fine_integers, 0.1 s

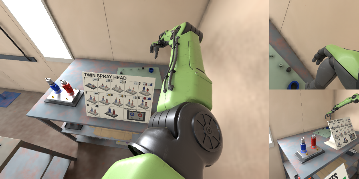R 449 -767 1028, 8 -6 -99, 80 -59 11, 63, tips 15 8 124, 24 86 125, 6 86 125, -10 40 66. Base. Head -52 50. Camera 97 -61 1499, 39 -51 -77, -79 -61 0
44880,-76659,102767,27172,13742,694,6253,1482,807,12402,2386,8564,12507,631,8556,12524,-982,3994,6553,0,0,0,-9089,8729

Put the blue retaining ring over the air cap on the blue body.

44875,-76651,99908,27175,13726,678,6294,1492,780,12401,2384,8582,12507,629,8574,12527,-984,4020,6497,1,0,-3,-9086,8731
